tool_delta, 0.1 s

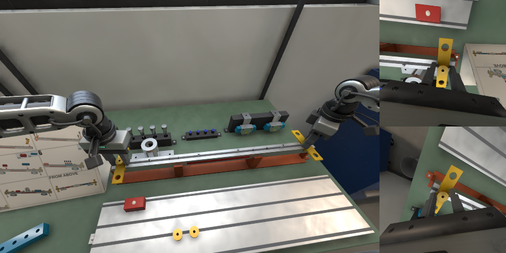R 415 406 321, 0 100 0, -68 0 -73, 33. L -220 405 243, 0 100 0, -100 0 1, 33. Base. Head -7 46. Camera 516, 0 72 70, 100 0 0

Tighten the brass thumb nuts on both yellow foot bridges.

R500500500500500500500 L500500500500500501500 B500500500
